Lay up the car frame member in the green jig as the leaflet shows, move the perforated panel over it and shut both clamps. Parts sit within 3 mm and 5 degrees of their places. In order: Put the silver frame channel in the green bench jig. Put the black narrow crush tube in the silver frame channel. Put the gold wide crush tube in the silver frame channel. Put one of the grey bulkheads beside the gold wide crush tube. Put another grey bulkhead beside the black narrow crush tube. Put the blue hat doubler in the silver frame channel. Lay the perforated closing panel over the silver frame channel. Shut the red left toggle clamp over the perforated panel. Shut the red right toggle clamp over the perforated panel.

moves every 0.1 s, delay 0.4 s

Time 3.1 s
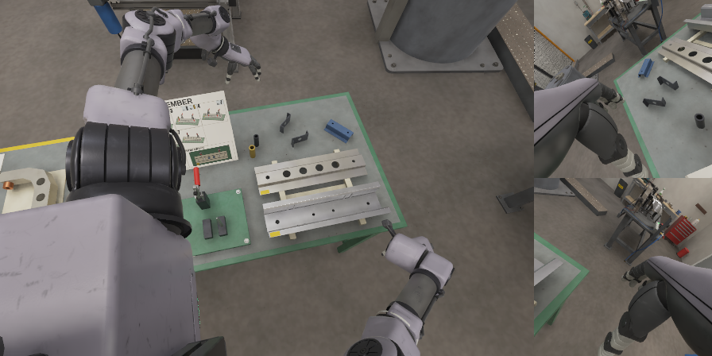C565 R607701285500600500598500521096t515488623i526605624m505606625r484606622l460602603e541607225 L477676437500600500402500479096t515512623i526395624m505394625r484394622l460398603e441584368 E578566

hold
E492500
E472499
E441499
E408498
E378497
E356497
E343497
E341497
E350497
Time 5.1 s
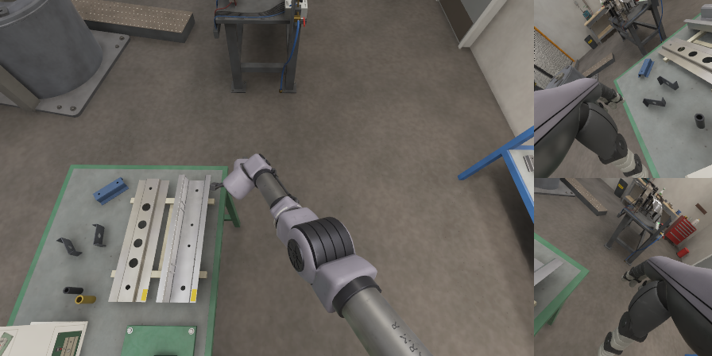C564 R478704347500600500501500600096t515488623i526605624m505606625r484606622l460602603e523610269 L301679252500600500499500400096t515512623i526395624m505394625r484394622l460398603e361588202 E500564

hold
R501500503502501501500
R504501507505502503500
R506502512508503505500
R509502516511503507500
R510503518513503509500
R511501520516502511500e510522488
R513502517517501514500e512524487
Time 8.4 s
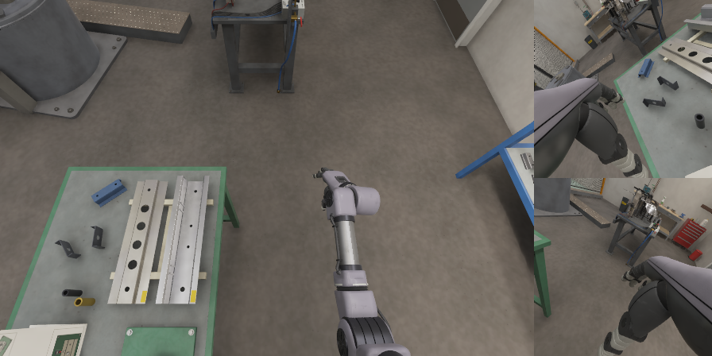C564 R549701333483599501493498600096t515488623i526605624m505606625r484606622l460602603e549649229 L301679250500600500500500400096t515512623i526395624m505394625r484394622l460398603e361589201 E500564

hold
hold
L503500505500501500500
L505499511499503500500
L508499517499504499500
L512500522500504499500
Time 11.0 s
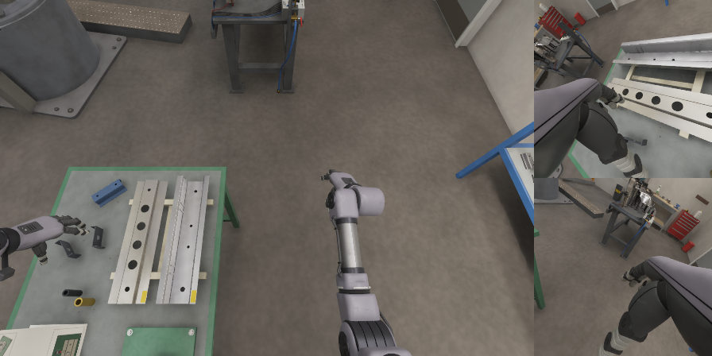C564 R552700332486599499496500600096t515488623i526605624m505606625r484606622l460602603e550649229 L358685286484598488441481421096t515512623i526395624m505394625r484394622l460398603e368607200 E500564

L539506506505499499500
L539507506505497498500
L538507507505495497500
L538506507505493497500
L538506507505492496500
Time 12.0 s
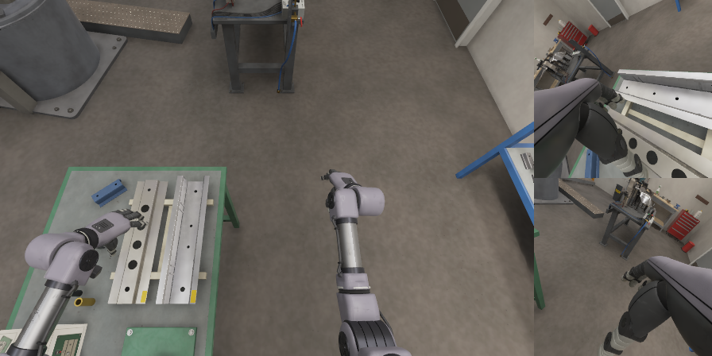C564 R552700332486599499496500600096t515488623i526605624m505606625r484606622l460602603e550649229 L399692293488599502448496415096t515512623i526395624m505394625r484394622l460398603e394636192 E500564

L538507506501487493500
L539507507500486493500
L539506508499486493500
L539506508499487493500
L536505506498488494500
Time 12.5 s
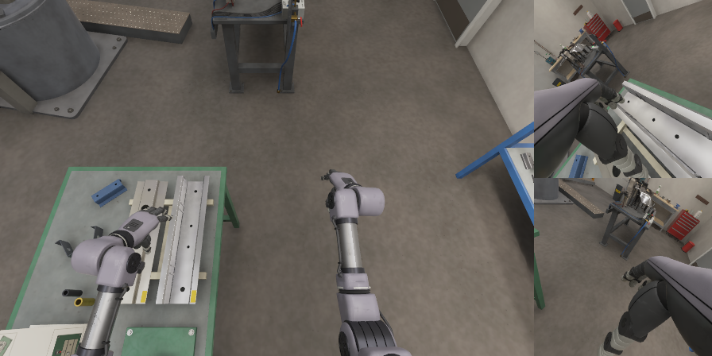C564 R552700332486599499496500600096t515488623i526605624m505606625r484606622l460602603e550649229 L419695297498600506469505405096t515512623i526395624m505394625r484394622l460398603e420649192 E500564

L533505506497489495500
L529504506496491496500
L524504505497493497500
L518503504498494498500
L513503502498496499500
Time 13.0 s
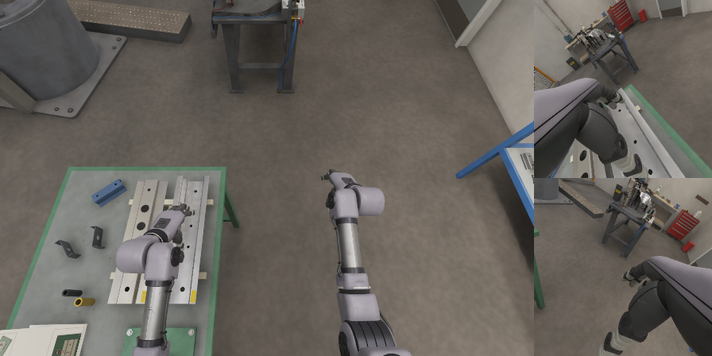C564 R552700332486599499496500600096t515488623i526605624m505606625r484606622l460602603e550649228 L439698301509599504493505400096t515512623i526395624m505394625r484394622l460398603e447653196 E500564

hold
hold
L500500500
hold
hold
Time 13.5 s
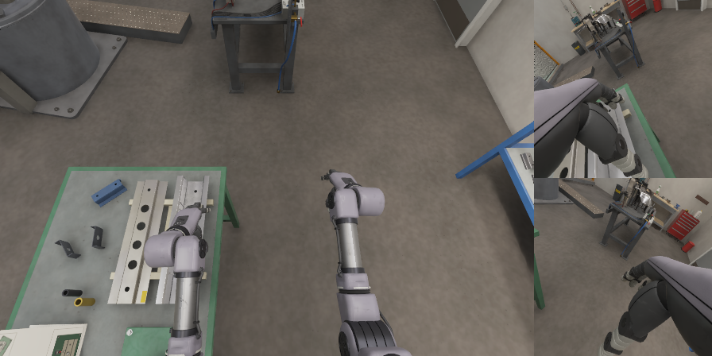C564 R552700332486599499496500600096t515488623i526605624m505606625r484606622l460602603e550649229 L450700303513599501504500400096t515512623i526395624m505394625r484394622l460398603e458652199 E500564

Lr500502500
Lr502520501l502508504
Lr504552487l508536505
Lr505562457l512560485
Lr503542447l510554458
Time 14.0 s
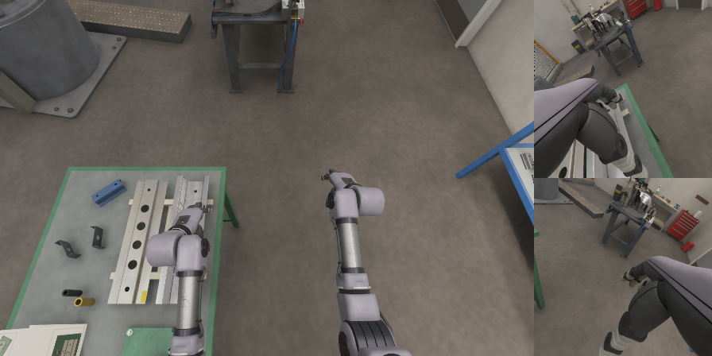C564 R552700332486599499496500600096t515488623i526605624m505606625r484606622l460602603e550649229 L450700303513599501504500400096t515512623i526395624m505394625r484394622l460398603e458652199 E500564

Lr500515460l505528455
hold
Lr500500494l500499490
Ll500499495
Rr500499500
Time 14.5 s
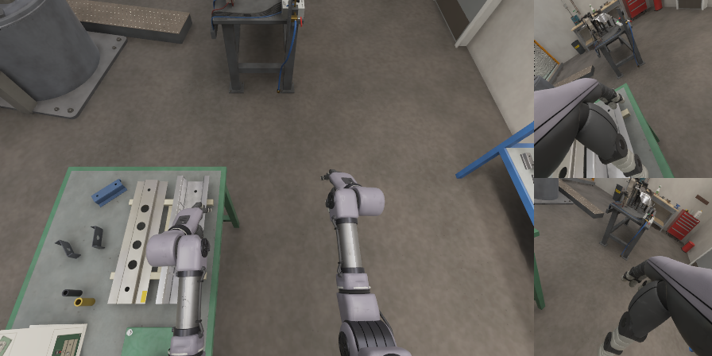C564 R552700332486599499496500600096t515488623i526605624m505606625r484606622l460602603e550649229 L450700303513599501504500400096t515512623i526395624m505394625r489460572l473464571e458652199 E500564

Rr502480500l502492504
Rr504448487l508464505
Rr505438457l512440485
Rr503458447l510446458
Rr501485462l505472455
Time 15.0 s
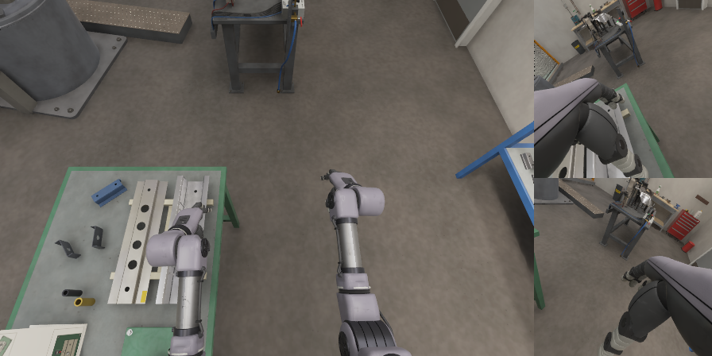C564 R552700332486599499496500600096t515488623i526605624m505606625r484601622l461601604e550649229 L450700303513599501504500400096t515512623i526395624m505394625r489460566l473463559e458652199 E500564

Rr500499483
Rl500501490
Rr500500497l500501495
B501498504
B502495510
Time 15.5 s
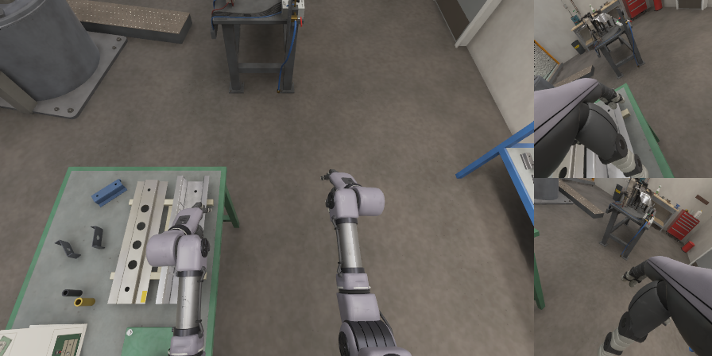C564 R552700332486599499496500600096t515488623i526605624m505606625r489540569l473536564e550649229 L450700303513599501504500400096t515512623i526395624m505394625r489460566l473463559e458652199 E500564

B504490517
B505486524
B507482531
B509479539
B511475546
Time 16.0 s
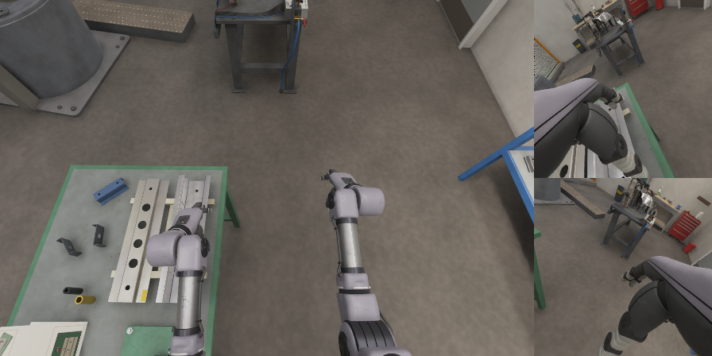C564 R551700333486599499495500600096t515488623i526605624m505606625r489540566l473537559e550649230 L449700302513599501505500400096t515512623i526395624m505394625r489460566l473463559e459652199 E500564

B512472551
B513469557
B514466562
L500500500500500500500 B516463567
B518461572
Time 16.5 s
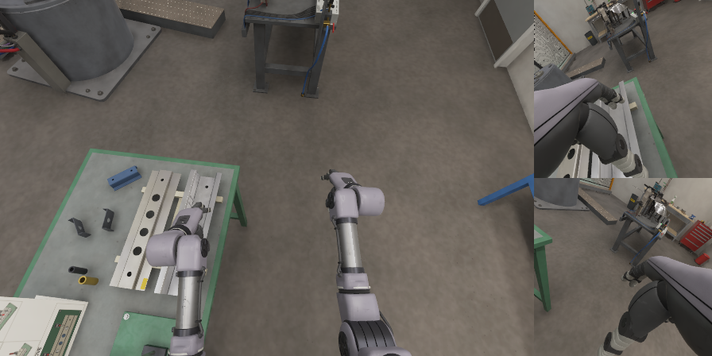C564 R547701337486599499493500600096t515488623i526605624m505606625r489540566l473537559e548650233 L446701303513599501507500400096t515512623i526395624m505394625r489460566l473463559e458653200 E500564

B519460575
B520457580
B520455583
B521454585
B522454586
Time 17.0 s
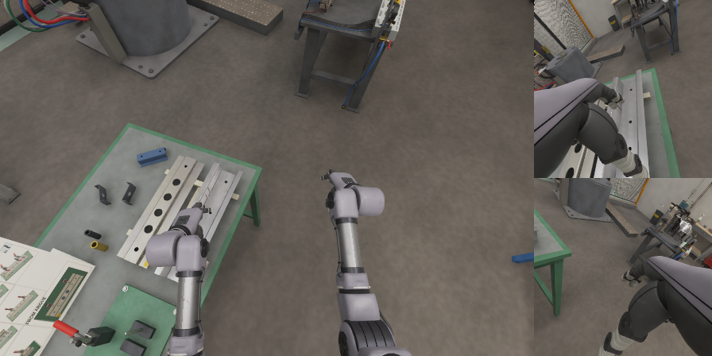C564 R548700340486599498491500600096t515488623i526605624m505606625r489540566l473537559e551649236 L447700305514599501509500400096t515512623i526395624m505394625r489460566l473463559e461652202 E500564

B522454586
B522453587
L500500500 B522452589
B522452588
B521454586
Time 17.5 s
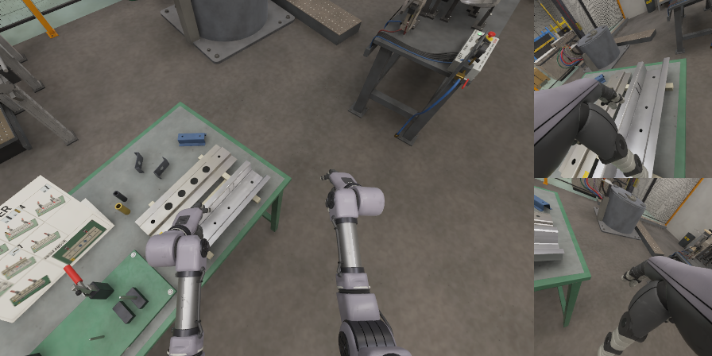C565 R546702337486599498491500600096t515488623i526605624m505606625r489540566l473537559e549651234 L445702302514599502509500400096t515512623i526395624m505394625r489460566l473463559e459654199 E500564

B521456583
B520457579
B519458577
R501499500 B518460574
B516463568
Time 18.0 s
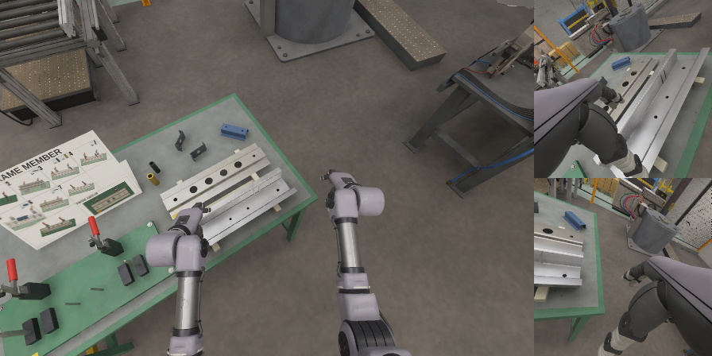C564 R546698335486599498490500600096t515488623i526605624m505606625r489540566l473537559e549646232 L445697300514599502510500400096t515512623i526395624m505394625r489460566l473463559e459649197 E500564

B516465565
B514467560
B513470555
B511474547
B509478541
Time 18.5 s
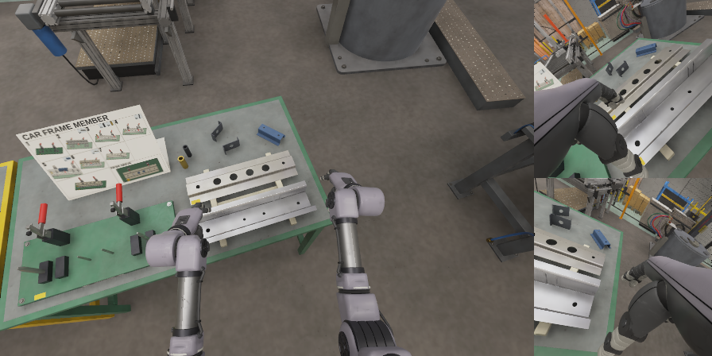C564 R550701340486599498491500600096t515488623i526605624m505606625r489540566l473537559e552650236 L449701305514599501509500400096t515512623i526395624m505394625r489460566l473463559e462653202 E500564

B507481535
B506485528
B505489520
B503493512
B501497506
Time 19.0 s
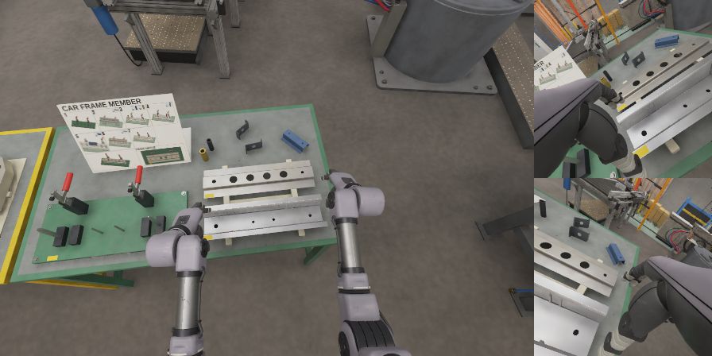C564 R553703335486599499494500600096t515488623i526605624m505606625r489540566l473537559e553652231 L452703303514599501506500400096t515512623i526395624m505394625r489460566l473463559e463655199 E500564

hold
hold
hold
hold
R500503500t500503501i500497501m500497500 L500503500t500497501i500503501m500503500
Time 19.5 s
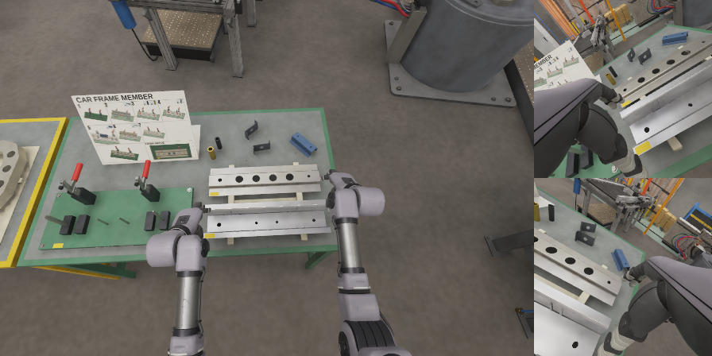C564 R556697335486599499497500600096t515488623i526605624m505606625r489540566l473537559e553646231 L453697305514599501503500400096t515512623i526395624m505394625r489460566l473463559e461649202 E500564

R500506500t500506501i499494501m500493500 L500506500t500494501i499506501m500507500
R500509501t500509501i499491501m500490500 L499509499t500491501i499509501m500510500
R499511501t500510501i499490500m500489500 L499512499t500490501i499510500m500511500
R498515501500499500500t500511500i499490500m500489500 L499515500t500489500i499510500m500511500
R498518501t500511500i499490500m500489500 L500518500500499500500t500489500i499510500m500511500
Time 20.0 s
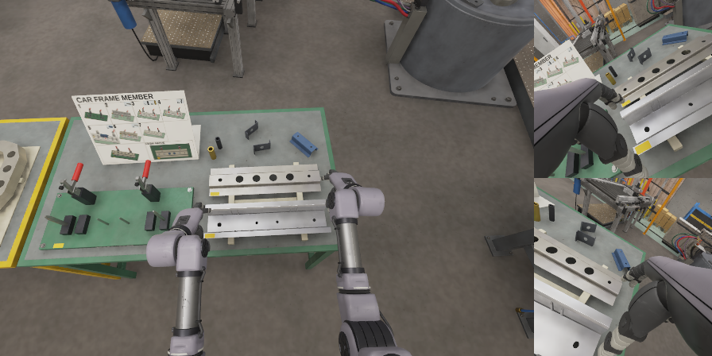C564 R556698335486599499497500600096t515490624i526602625m505603625r489540566l473537559e553646231 L454698306513599501503500400096t515510624i526398625m505397625r489460566l473463559e461649202 E500564

R499519502t500511500i499490500m500489500 L499519500t500489500i499510500m500511500
R499519501t500505500i499491500m500495500 L499519500t500495500i499509500m500505500
R499519501t500504500i500496500m500495500 L499519500t500496500i500504500m500505500
R499519501501499500500t500503500i500497500m500497500 L499519500500499499500t500497500i500503500m500503500
R499519501t500504500 L499519500t500496500
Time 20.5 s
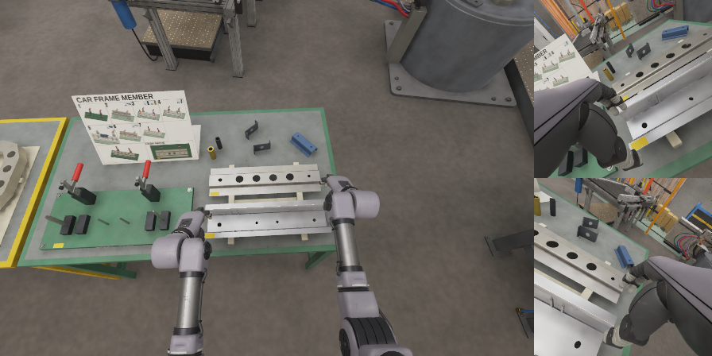C564 R555706336486599499496500600064t515507625i524586626m505586625r489540566l473537559e554645233 L453706305514599501504500400064t515493625i524414626m505414625r489460566l473463559e460649202 E500564

R499520501t500502500i500497500 L499520500t500498500i500503500
R499518501t500507499i500496499m500496499r500500498l500501498 L500519500t500493499i500504499m500504499r500500498l500499498
R500516501t499500500i500500499m500499500r500500499l500501500 L500517500t499500500i500500499m500501500r500500501l500499500
R500514500t499500500i500502500r500500501l500500501 L500514500t499500500i500498500r500500501l500500501
R500512499t500498500r500500501 L500511500t500502500
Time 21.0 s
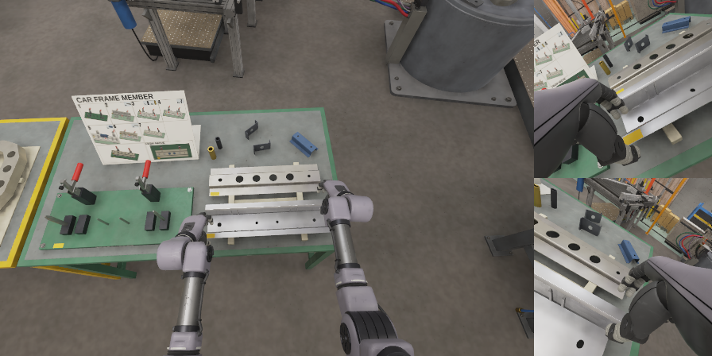C564 R555716336486599499495500600053t515513625i523580626m505581625r489540566l473537559e554644236 L453716305514599501505500400053t515487625i523420626m505419625r489460566l473463559e458649204 E500564

R500509500m500501500 L500509500m500499500
R501507500 L500506500
L500503500
hold
hold
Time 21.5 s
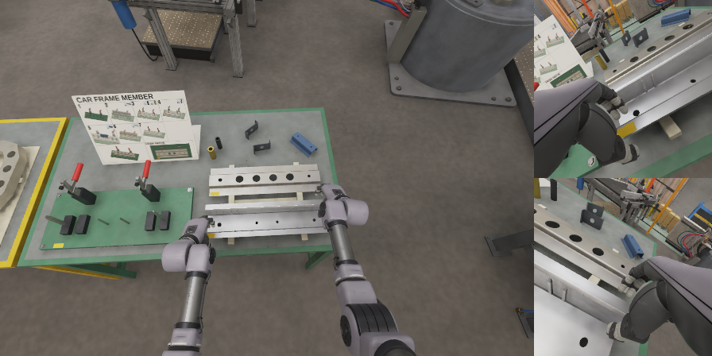C564 R555723336486599500495500600052t515514624i524581625m505580625r489540566l473538560e554643239 L453723305515599501505500400051t515486624i524419625m505420625r489460566l473462560e457649205 E500564

hold
R500501500t500504500i500497500m500497500 L500501500t500496500i500503500m500503500
R500502500t500505500i500495500m500495500 L500502500t500495500i500505500m500505500
Rt500505500m500495500 Lt500495500m500505500
Rt500504500i500495500m500495500 Lt500496500i500505500m500505500
Rt500504500i500495500m500495500 Lt500496500i500505500m500505500
Ri500495500m500495500 Li500505500m500505500
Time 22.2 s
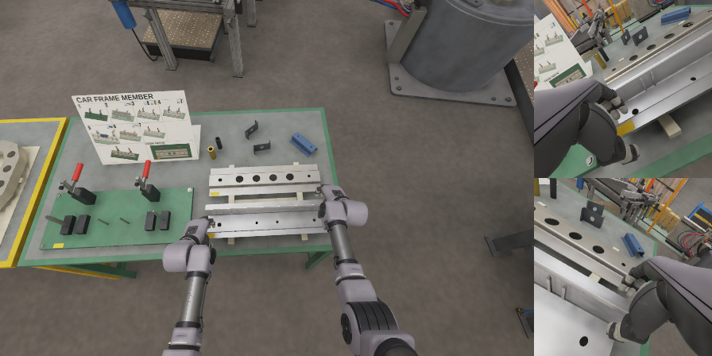C564 R555724336486599500495500600049t515515624i523579625m505579625r489540566l473538560e555643240 L453724305514599501505500400049t515485624i523421625m505421625r489460566l473462560e457649206 E500564

Rt500503500i500495500m500495500 Lt500497500i500505500m500505500
Rt500503500i500495500m500495500 Lt500497500i499505500m500505500
Rt500504500i499495500m500495500 Lt500496500i499505500m500505500
Rt500504500i499495500m500495500 Lt500496500i499505500m500505500
Rt500504500i499495500m500495500 Lt500496500i499506500m500505500
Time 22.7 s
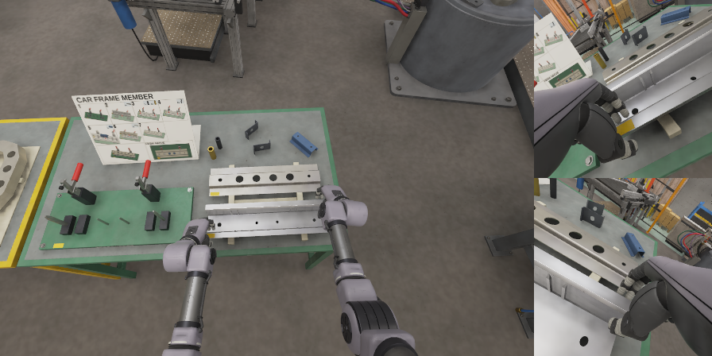C564 R555724336486599500495499600035t515521624i523571625m505571625r489540566l473538560e555643240 L453724306514599501505500400035t515479624i523429625m505429625r489460566l473462560e457649206 E500564

Rt500504500i499494500m500495500 Lt500496500i499506500m500505500
Rt500504500i499494500m500495500 Lt500496500i500501500m500500499
Rt500504500i499494500m500495500 Lt500496500m500499499
Rt500499500i500499500m500495500 Lt500496500
Rt500499500m500495500 Lt500496500
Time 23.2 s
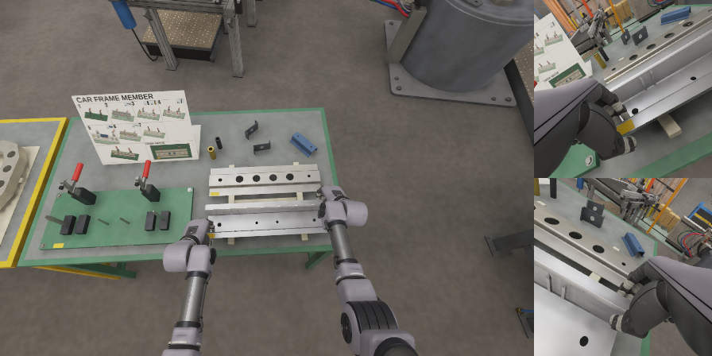C564 R555724336486599500495499600022t515526624i522564626m505563625r489540566l473538560e555643240 L453724306514599501505500400022t515474624i522436626m505436626r489460566l473462560e457649206 E500564

Rm500495500 Lt500496499i500504499m500502500
Ri500499499m500495500 Lt501486495i499510497m500507497r500500498l500500498
Rt500507499i500494499m500498499l500500499 Lt502476491i499516495m500512495r500500497
Rt501518495i499489497m500494496r500500497l500500498 Lt503473489i499517494m500513494l500500497
Rt503528490i499484494m500489493l500500497 Lm500513495r500500497
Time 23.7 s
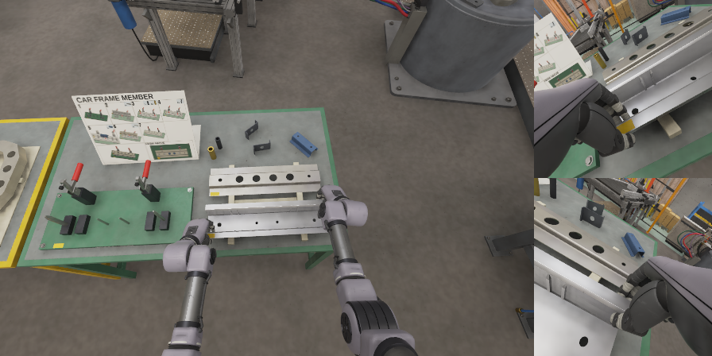C564 R555724336486599500495500600016t515527624i522561626m505555625r489540566l473538560e555643240 L453724305514599501505500400019t515469625i522436626m505435625r489460566l473462560e457649206 E500564

Rt503528489i499483493m500489493r500500497 Lr500500497l500500498
Rt503528489i499482493m500489494r500500497l500500498 L500499500l500500498
Rm500490495r500500497l500500498 Lr500500497l500500498
Rm500491496r500500497l500500498
Rr500500497l500500498 Lr500499497l500499498
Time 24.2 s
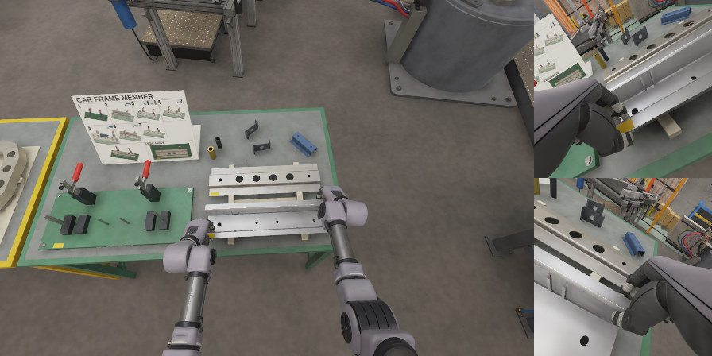C564 R549730331486599499495500600008t515532624i521559625m505551623r489540564l473538557e549648236 L447730301514599501505501400014t515466623i522437625m505437624r489460562l473462557e451655201 E500564

hold
R500498501r500501497l500501498 L500498500
R500496501 L500497500t504475490r500499498l500499498
R500495501 L500496501
R500492501t504528489r500501499l500501498 L500493502
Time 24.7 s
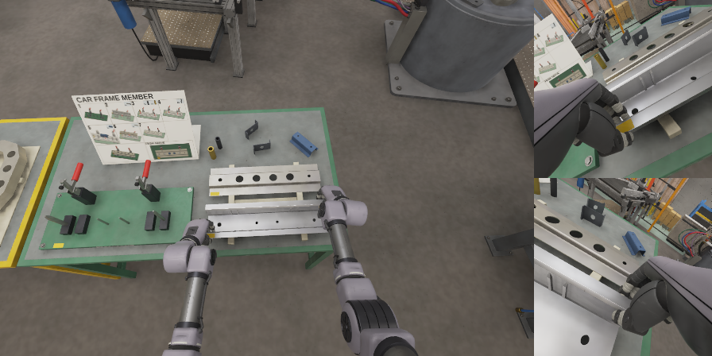C564 R549730331486599499495501600008t515532624i521559625m505551623r489540559l473538554e549648236 L447730301514599502505501400014t515466623i522437625m505437624r488459558l473462554e451655201 E500564

R500488502 L500488502
R500483503 L500483502r500499500l500499499
R500477502501500500500m500492496r500501499l500501499 L500480501
R501474502 L500474502
R500474502 L500473503
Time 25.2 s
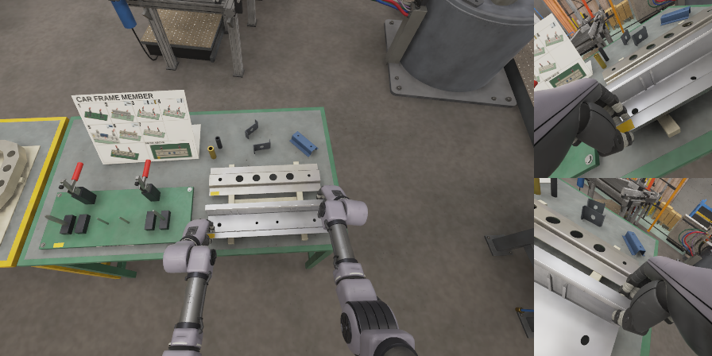C564 R549729331486599499495501600008t515532624i521559625m505551624r488541556l473539552e549649235 L447729301514599502505501400014t515467624i522437625m505437625r488458556l472461552e452655200 E500564

R500475503 L500474503
R500475505 L500476504
R500476505 L500475506
R500476505 L500475507
R499476506 L499476507
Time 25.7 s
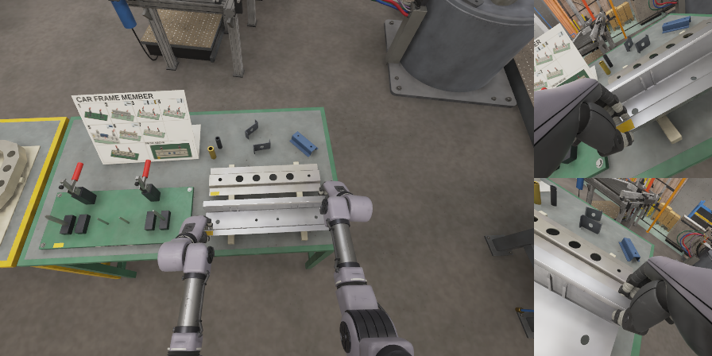C564 R549718331486599498495501600008t515532624i521559625m505551624r488543555l472540551e548650231 L447718301514599502505501400014t515467624i522437625m505437625r488457556l472460551e453655198 E500564

R499477507 L499477507
R499477507i498481493 L500477507
R500477507 L500477508
R500478507 L500479508
R500480507 L500481507
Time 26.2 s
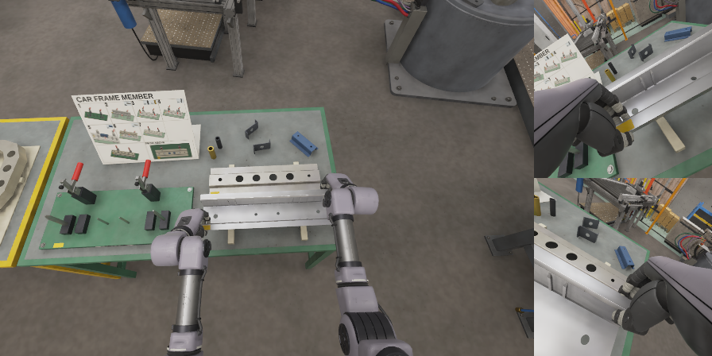C564 R549707333486599498495501600008t515532624i521559625m505551624r488543555l472540551e547650231 L447707303514599502505501400014t515467624i522437625m505437625r488457556l472460551e454655199 E500564

R500483505 L500484505
R500487503i498481492m500493497 L500488504
R500491503 L500491503
hold
R500496502 L501496502t505474489m500513494
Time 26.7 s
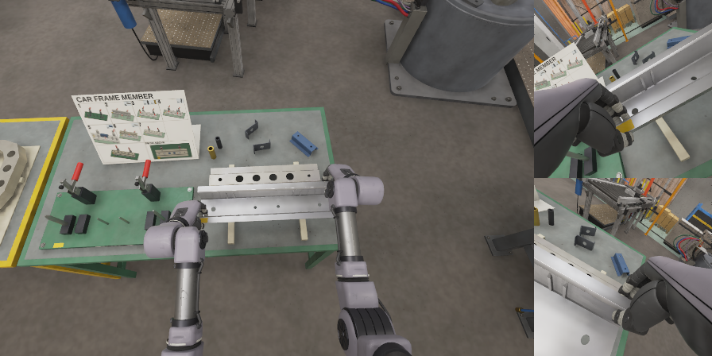C564 R549697336486599499495501600008t515532624i521559626m505551624r488543555l472540551e547649233 L447697306514599502505501400014t515467624i522437625m505437625r488457556l472460551e455654202 E500564

hold
hold
hold
B500504500
B500511500
